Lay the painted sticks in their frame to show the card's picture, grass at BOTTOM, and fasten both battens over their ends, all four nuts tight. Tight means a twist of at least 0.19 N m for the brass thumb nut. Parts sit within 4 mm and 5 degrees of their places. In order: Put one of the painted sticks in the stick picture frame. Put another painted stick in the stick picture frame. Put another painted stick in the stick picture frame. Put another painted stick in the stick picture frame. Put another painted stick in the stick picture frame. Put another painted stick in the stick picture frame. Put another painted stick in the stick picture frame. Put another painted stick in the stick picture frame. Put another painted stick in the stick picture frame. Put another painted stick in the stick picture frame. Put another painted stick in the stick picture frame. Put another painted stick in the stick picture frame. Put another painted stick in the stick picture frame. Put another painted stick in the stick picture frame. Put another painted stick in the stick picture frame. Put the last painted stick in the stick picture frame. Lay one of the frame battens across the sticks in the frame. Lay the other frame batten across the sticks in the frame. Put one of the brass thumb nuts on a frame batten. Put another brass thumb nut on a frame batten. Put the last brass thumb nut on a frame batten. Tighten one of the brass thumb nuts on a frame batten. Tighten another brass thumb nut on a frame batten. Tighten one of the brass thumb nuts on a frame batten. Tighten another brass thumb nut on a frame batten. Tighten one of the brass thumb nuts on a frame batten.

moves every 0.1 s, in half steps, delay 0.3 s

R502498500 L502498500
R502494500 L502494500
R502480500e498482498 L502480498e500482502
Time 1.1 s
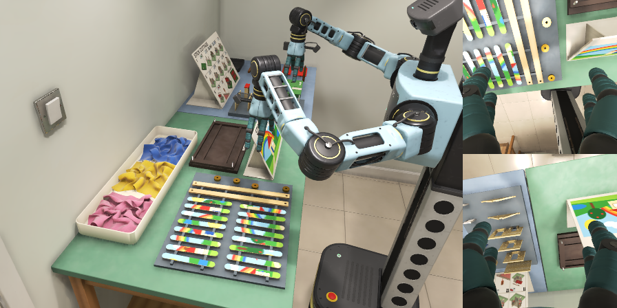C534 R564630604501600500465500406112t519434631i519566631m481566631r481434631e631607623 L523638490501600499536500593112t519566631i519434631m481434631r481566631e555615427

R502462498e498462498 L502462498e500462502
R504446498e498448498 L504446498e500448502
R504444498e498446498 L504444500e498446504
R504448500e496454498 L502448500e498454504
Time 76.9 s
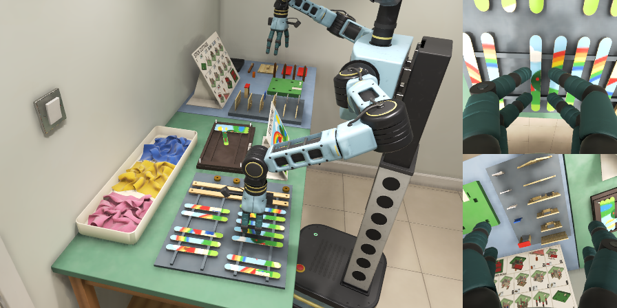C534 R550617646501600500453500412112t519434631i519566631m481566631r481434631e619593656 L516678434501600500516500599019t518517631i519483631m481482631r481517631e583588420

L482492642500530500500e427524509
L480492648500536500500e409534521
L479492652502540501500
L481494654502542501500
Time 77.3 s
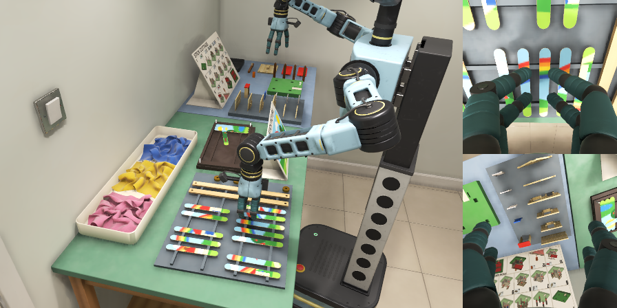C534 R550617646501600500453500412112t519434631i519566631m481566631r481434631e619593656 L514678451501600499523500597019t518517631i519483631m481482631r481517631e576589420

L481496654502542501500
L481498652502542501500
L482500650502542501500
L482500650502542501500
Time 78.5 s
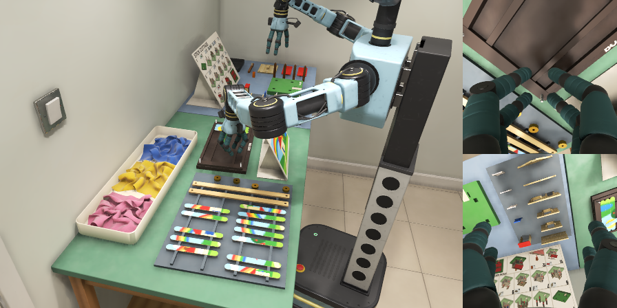C534 R550617646501600500453500412112t519434631i519566631m481566631r481434631e619593657 L502677533501600498585500553019t518517631i519483631m481482631r481517631e523606462

L478500627503538503500
L482500605503534503500
L487500577503526503500
L492500554503516503500
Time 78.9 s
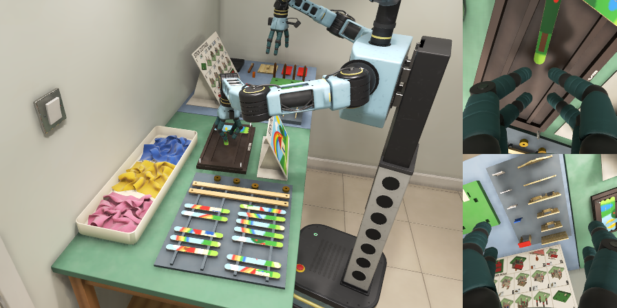C534 R550617646501600500453500412112t519434631i519566631m481566631r481434631e620593657 L498678558501600498595500532019t518517631i519483631m481482631r481517631e519609489

L495498528501508502500
hold
hold
hold
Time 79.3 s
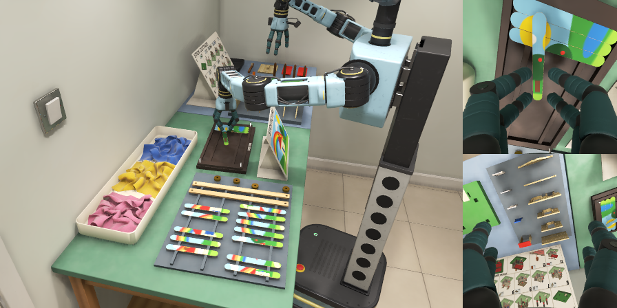C534 R551617646501600500453500412112t519434631i519566631m481566631r481434631e620593657 L495678578501600498599499512019t518517631i519483631m481482631r481517631e521610507

hold
hold
L499500496
hold
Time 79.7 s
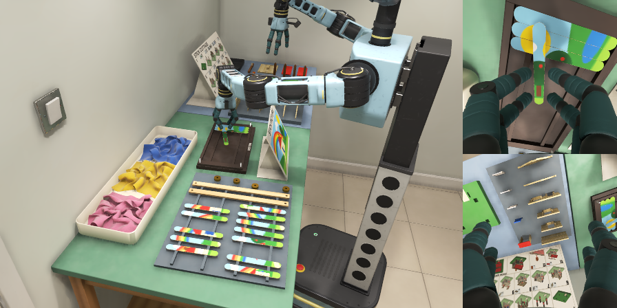C534 R551617646501600500453500412112t519434631i519566631m481566631r481434631e620593657 L495678579500600499599500511019t518517631i519483631m481482631r481517631e522610508

L500500494
hold
L501498496
hold
hold
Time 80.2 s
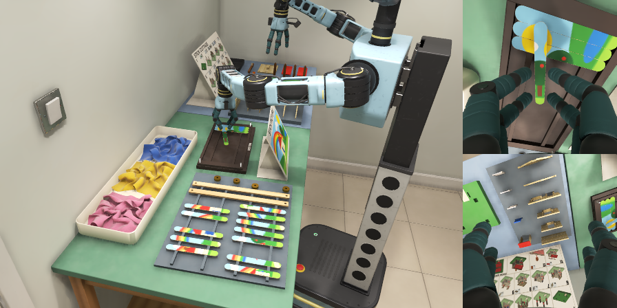C534 R551617646501600500453500412112t519434631i519566631m481566631r481434631e620593657 L494678579500600499599500511019t518517631i519483631m481482631r481517631e522610508

Le501494504
Le498478508
Le498466508
Le499462512
hold
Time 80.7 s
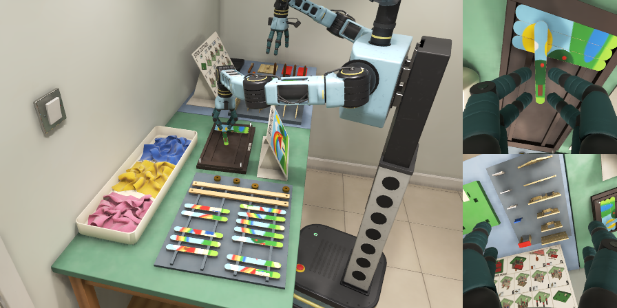C534 R551617646501600500453500412112t519434631i519566631m481566631r481434631e620593657 L494678579500600499599500511019t518517631i519483631m481482631r481517631e522610508

hold
hold
L502514494512500501500
L504530493520500501500
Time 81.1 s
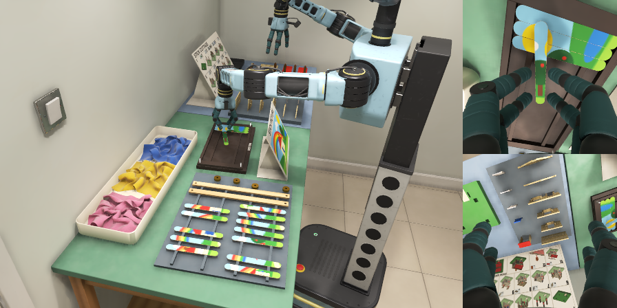C534 R551617646501600500453500412112t519434631i519566631m481566631r481434631e620593657 L494678579500600499599500511019t518517631i519483631m481482631r481517631e521604509

L504542493
L505542497508500500500
L502534499
L502524501
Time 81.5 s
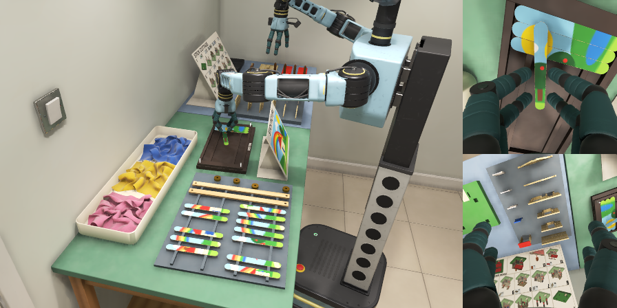C534 R551617646501600500453500412112t519434631i519566631m481566631r481434631e620593657 L494681578499600506599500511019t518517631i519483631m481482631r481517631e520604506

L502512499
Lt500495500i500505500m500506500r500495500
hold
Lt500495500r500495500
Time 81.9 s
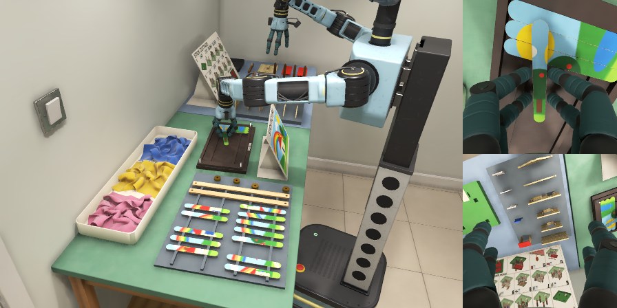C534 R551617646501600500453500412112t519434631i519566631m481566631r481434631e620593657 L494687579499600508599500511018t518517631i519483631m481482631r481517631e521608505

L503504497500500500500t500496500i500505500m500505500r500495500
Lt500499500i500503500m500501500r500498500
Lt500495498i500508497m500509496r500492497
L502502499m500509496
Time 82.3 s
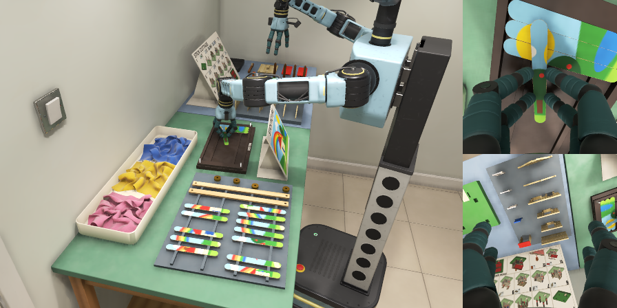C534 R551617646501600500453500412112t519434631i519566631m481566631r481434631e620593657 L494687579499600508599500511011t518512631i519485631m481487632r481513631e521608505

L502496499t500494498i500508497m500511496r500491497
L501490498i500507497m500509497r500492497
L501488496t500496499i500508497m500510496r500492497
L501490496500498500500t500495498i500509497m500511496r500490496
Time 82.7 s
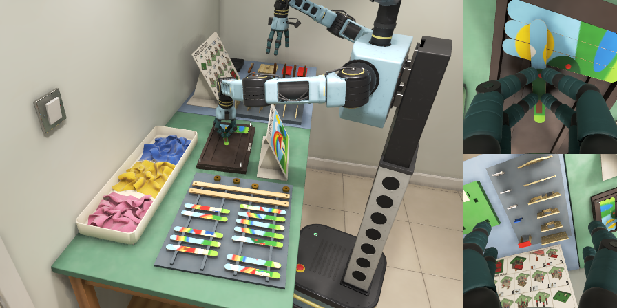C534 R551617646501600500453500412112t519434631i519566631m481566631r481434631e620593657 L495687579499600508599501511002t518508630i519490630m481491630r481508630e521608505

L503492497500490500500t500494497i500510496m500512495r500489495
L502494499500480500500t500493497i500511495m500513494r500488494e500492508
L502492499498464499500
L501490498496452499500t500494497i500509495m500511494r500490495
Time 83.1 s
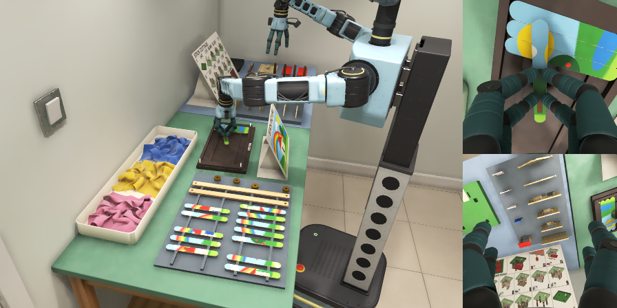C534 R551617646501600500453500412112t519434631i519566631m481566631r481434631e620593657 L495686578499600508599500512001t518509630i519491630m481492630r481509630e520607505

L501488496496444499500i500508496m500510495r500491496
L501486496496440499500t500495498
L501486496496440499500
L499486496497440497500t500494497i500509496m500511495r500490495
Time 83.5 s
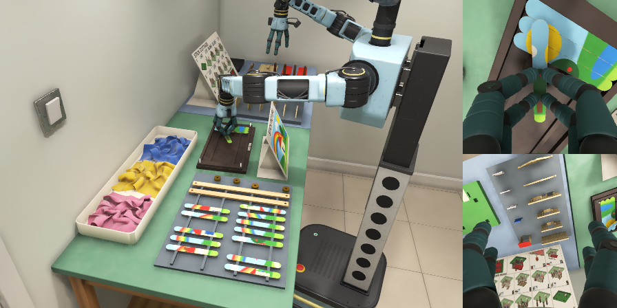C534 R551617646501600500453500412112t519434631i519566631m481566631r481434631e620593657 L495685579498600506594500535001t518509630i519491630m481492631r481509630e520606505

L499486496497440497500
L499484496497440497500
L499484496497440497500m500512495r500489495
L499486496499440498500t500493497i500511495m500513494r500488495
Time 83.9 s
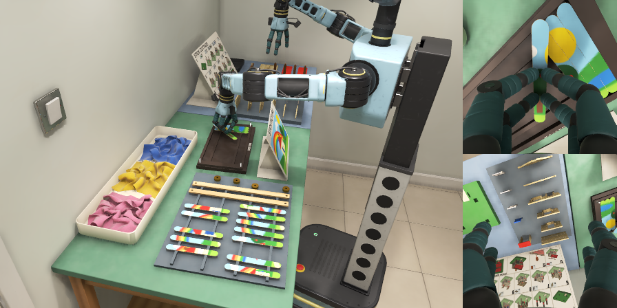C534 R551617646501600500453500412112t519434631i519566631m481566631r481434631e620593657 L494682578497600503574500567001t518509630i519491630m481492630r481509630e520604506

L499488496499440498500t500492497m500514493r500488494
L499490496499442496500
L499492496499454496500
L499494496499468498500t500493497m500513494
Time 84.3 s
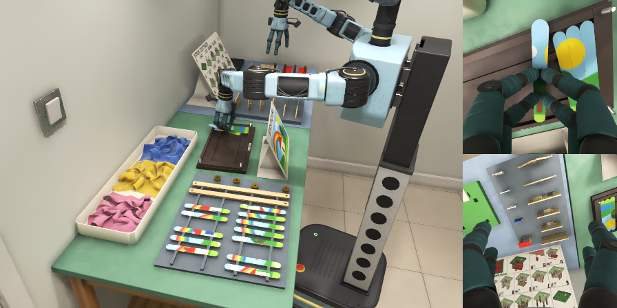C534 R551617646501600500453500412112t519434631i519566631m481566631r481434631e620593657 L494680577499600500543500590001t518509630i519491630m481492631r481509630e521603507

L501496496500482500500
Li500510496m500512494r500489495
Lt500494497
Li500509496
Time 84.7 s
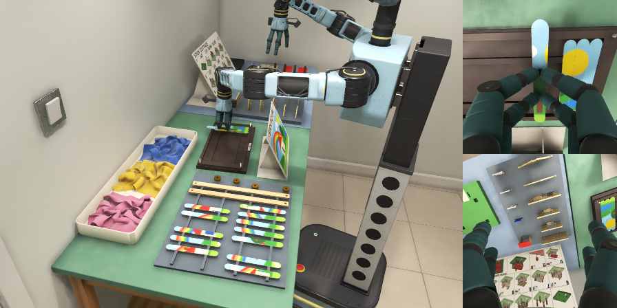C534 R551617646501600500453500412112t519434631i519566631m481566631r481434631e620593657 L493679577501600499517500598001t518509630i519491630m481492631r481509630e521603508

L501498498m500511495r500490496
L502500499t500494498
L516504511506500508500
L532510521514500516500
L534516520519500520500
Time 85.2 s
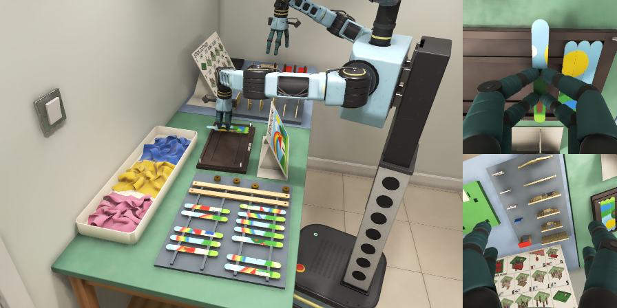C534 R551617646501600500453500412112t519434631i519566631m481566631r481434631e620593657 L493679577501600500515500599001t518509630i519491630m481492631r481509630e521603508

L528524510520500518500i500508496m500510495
L520524501513500512500t500495498i500507497m500509496r500492496
L515518500t500496498i500506497m500508496r500493496
L511510497r500493497
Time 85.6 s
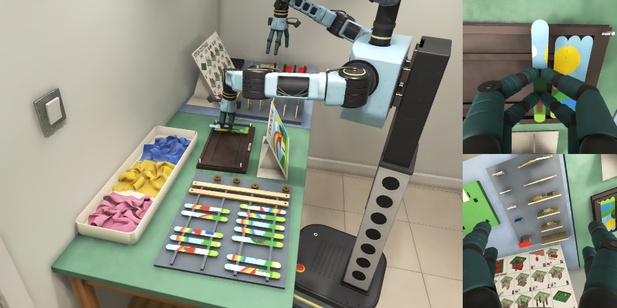C534 R551617646501600500453500412112t519434631i519566631m481566631r481434631e620593657 L496680580494600505515496599001t518508630i519491630m481492631r481509630e520602505

L511504499502500501500t500497499i500505498m500507497r500494497
L511500497504500499500t500496499i500506498m500508497r500493497
L511500497505500497500t500495498i500507497m500509496r500492496
L507502496508500492500
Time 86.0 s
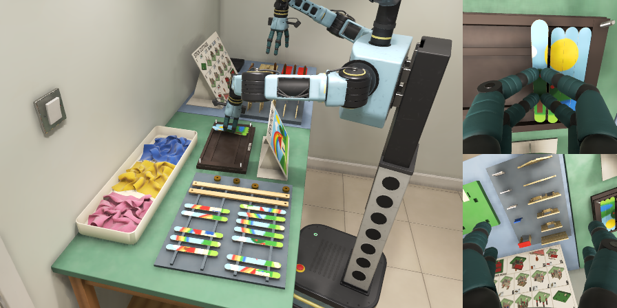C534 R551617646501600500453500412112t519434631i519566631m481566631r481434631e620593657 L499684581487598512516490598001t518508630i519491630m481492630r481509630e519603503

L504506495509502488500t500496498
L502504494509502490500t500498499i500504498m500505497r500495498
Lt500503500i500498500m500499499r500501500
Lt500506501i500494501m500494501r500506501
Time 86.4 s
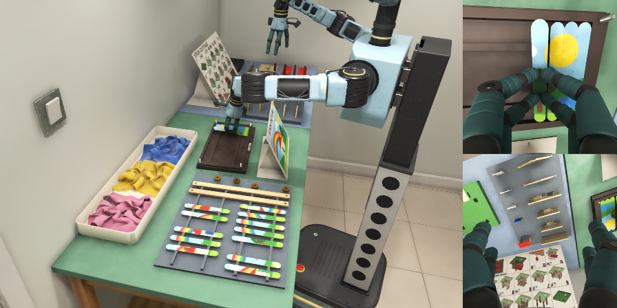C534 R550617646501600500453500412112t519434631i519566631m481566631r481434631e620593657 L501684581489598515516487598001t518508630i519491630m481492631r481509630e519604501

Lt500507501i500493501m500493501r500506501
Lt500505501
L501500498501500498500t500502500
L499504498507502489500i500499500
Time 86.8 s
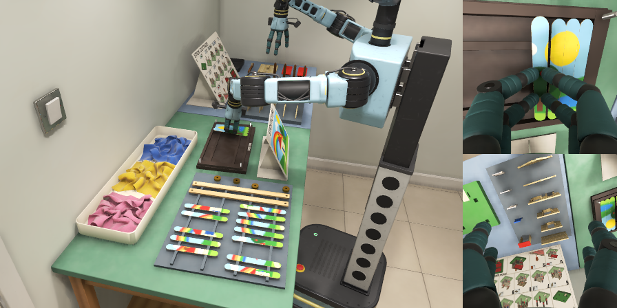C534 R551617646501600500453500412112t519434631i519566631m481566631r481434631e620593657 L501685580493598519516483597004t518511630i519490630m481491630r481510630e519605499

L497508497514504481500
L496506499515504481500
L498504501512502487500
L499500504
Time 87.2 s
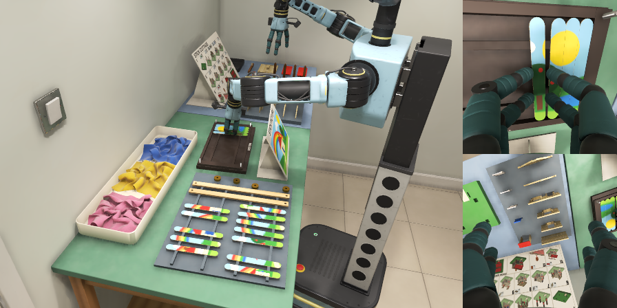C534 R551617646501600500453500412112t519434631i519566631m481566631r481434631e620593657 L501685580495598520516481597015t518515631i519485631m481485631r481515631e519605498

L503500505
L503498503
hold
L501492496
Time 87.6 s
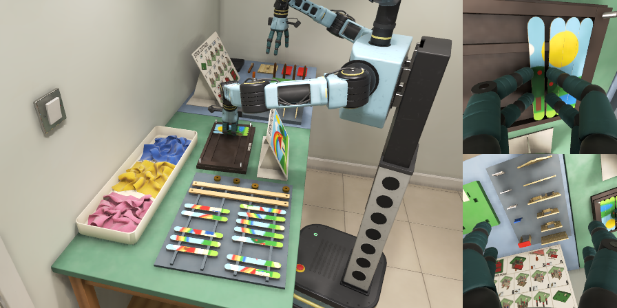C534 R551617646501600500453500412112t519434631i519566631m481566631r481434631e620593657 L500687581505596527515473595014t518515631i519485631m481485631r481515631e519609496

L502486492
L501476488e496482493
L503470480
L505468458
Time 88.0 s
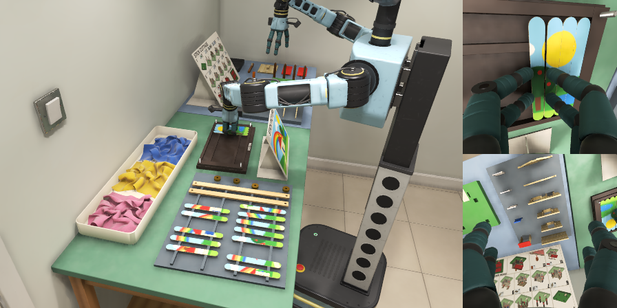C534 R551617646501600500453500412112t519434631i519566631m481566631r481434631e620593657 L500686582505596527515472595014t518515631i519485631m481485631r481515631e519609496

L507470429498500499500
L511474393
L514480365496500499500t500502500i500498500m500498500r500503500
L516484349492502500500
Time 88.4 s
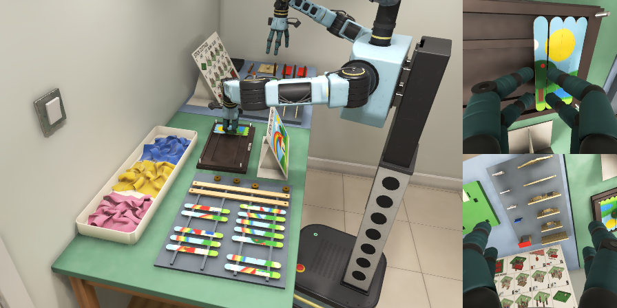C534 R551617646501600500453500412112t519434631i519566631m481566631r481434631e620593657 L501682578505596527515472595014t518515631i519485631m481485631r481515631e518605492

L518486343490502499500t500502500m500498500
L517490339490502499500r500501500
L515494338490500499500
L517496339488500499500
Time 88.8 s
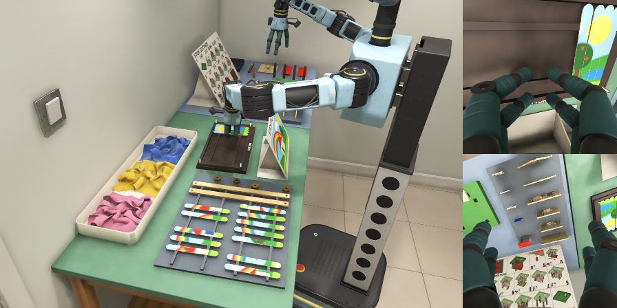C534 R551617646501600500453500412112t519434631i519566631m481566631r481434631e620593657 L503677556504597526515474595017t518516631i519484631m481484631r481517631e520601471

L518498341487500501500
L520500342487500501500
L522502342489502501500
L521504340490502499500
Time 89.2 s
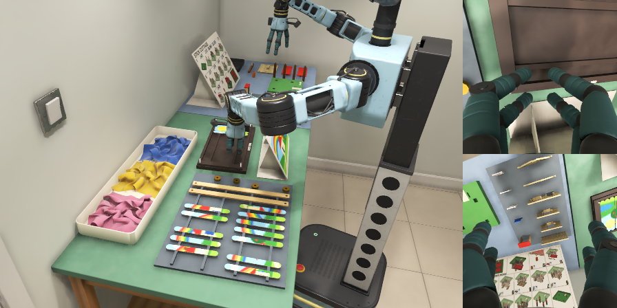C534 R551617646501600500453500412112t519434631i519566631m481566631r481434631e620593657 L506676527503598520516479597019t518517631i519483631m481483631r481518631e531599447

L519504339488500499500e611500435
L518506341488500499500e610504447
L517506345487500501500
L517506345489502501500
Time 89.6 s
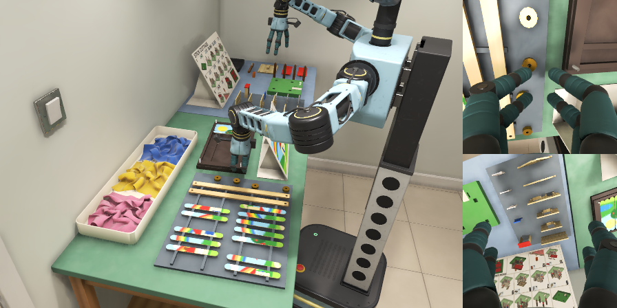C534 R551617646501600500453500412112t519434631i519566631m481566631r481434631e619593657 L509676499502599515516485597019t518517631i519483631m481483631r481518631e550599430

L516502343489500501500
L516500343487500501500e585496486
L517500347487500501500e571500492
L517502364489500501500
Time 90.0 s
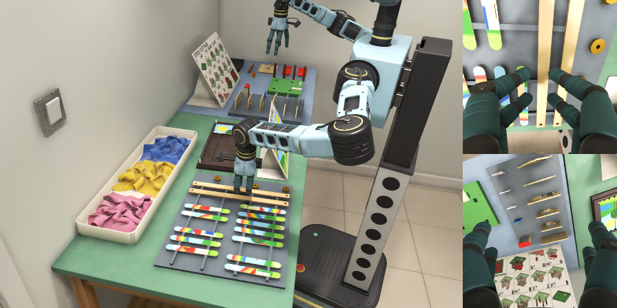C534 R551617646501600500453500412112t519434631i519566631m481566631r481434631e619593657 L512677474502600510516490598019t518517631i519483631m481483631r481518631e570599421

L517502386492500500500
L513500414492500500500
L508500440
L505500466
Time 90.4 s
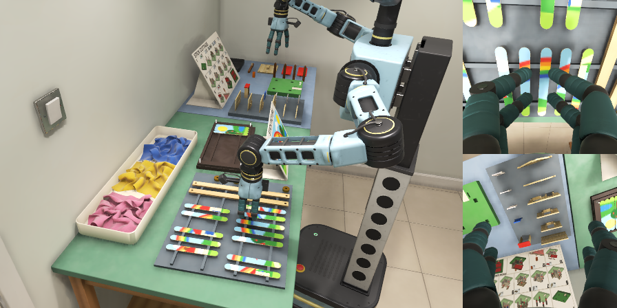C534 R551617646501600500453500412112t519434631i519566631m481566631r481434631e619593656 L515678444501600504517496599019t518517631i519483631m481483631r481518631e584598419

hold
hold
hold
hold
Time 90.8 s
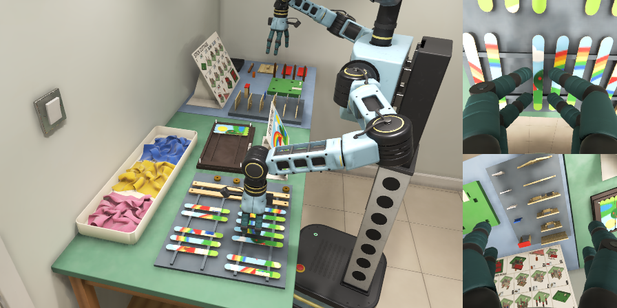C534 R550617646501600500453500412112t519434631i519566631m481566631r481434631e619593656 L516678431501600501517499599019t518517631i519483631m481483631r481518631e588597419

hold
hold
L503498503
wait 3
L508522500499502502500
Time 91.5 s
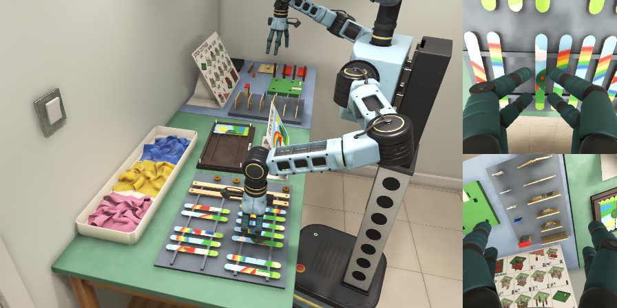C534 R550617646501600500453500412112t519434631i519566631m481566631r481434631e619593656 L516678431501600500517500599019t518517631i519483631m481483631r481518631e588597419

L515542498e498508501
L515554498e494508500
L511548499e487510501
L506536500e487510501
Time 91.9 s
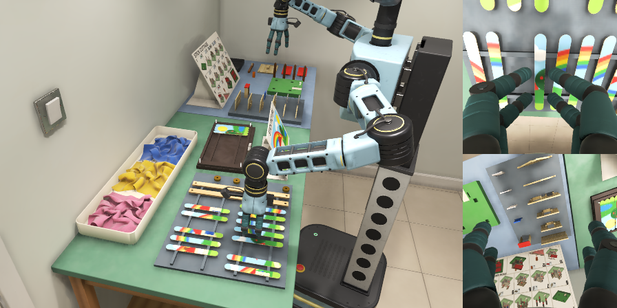C534 R550617646501600500453500412112t519434631i519566631m481566631r481434631e619593656 L517679431501600500517500599019t518517631i519483631m481483631r481518631e588597419

L504524501
hold
hold
hold
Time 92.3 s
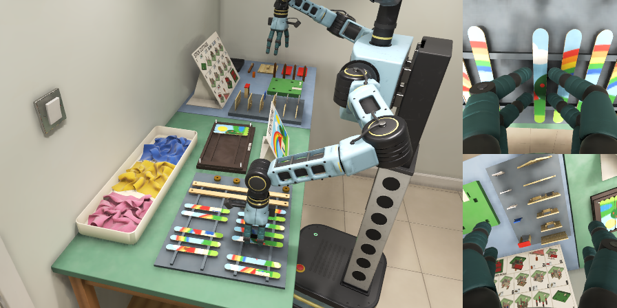C534 R550617646501600500453500412112t519434631i519566631m481566631r481434631e619593656 L519688431501600500518500598019t518517631i519483631m481483631r481518631e586599419

Lt500496500i500504500m500505500r500495500
hold
Lt500496500m500505500r500495500
Lt500499500i500501500m500501500r500499500
L502500501t500495498i500508497m500509496r500491496
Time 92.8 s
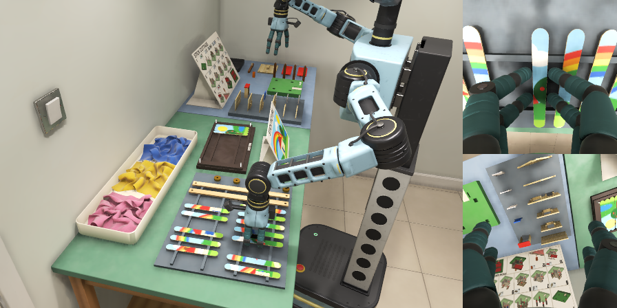C534 R550617646501600500453500412112t519434631i519566631m481566631r481434631e619593656 L519690431500600500518500598018t518517631i519483631m481483631r481517631e586599419

hold
Lt500494498i500509497m500510496r500490496
L502494501i500507498
L502488501
L503480505t500498499i500505498m500506498r500494498
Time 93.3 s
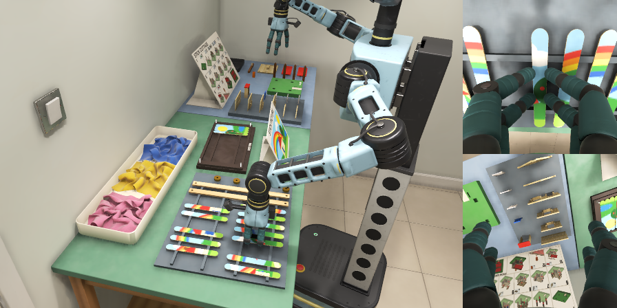C534 R551617646501600500453500412112t519434631i519566631m481566631r481434631e619593656 L519689431500600500518500598008t518512630i519488630m481488630r481512630e586599419

L503472511t500497499i500506498m500507498r500493498
L501466525i500507497m500508497r500491497
L497462541t500495498i500508496m500509496r500490496
L491464564i500509496m500510495r500489495
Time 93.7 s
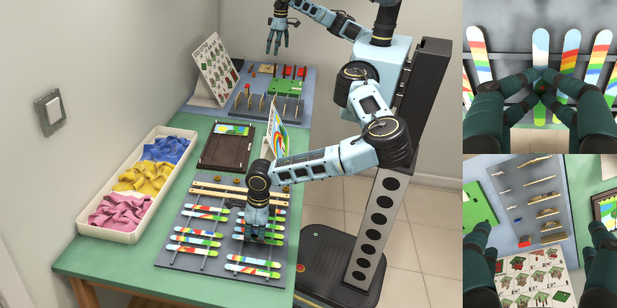C534 R550617646501600500453500412112t519434631i519566631m481566631r481434631e619593656 L519687431500600500517500598002t518509629i519492629m481491629r481509629e587598419

L487472586t500494497i500510495m500512494r500488494e471502500
L483480607t500493496i500512494m500513493r500486493e449508503
L483484624t500492496m500514493r500485492e432510506
L481486630t500491496i500514493m500515492r500484492e418506511
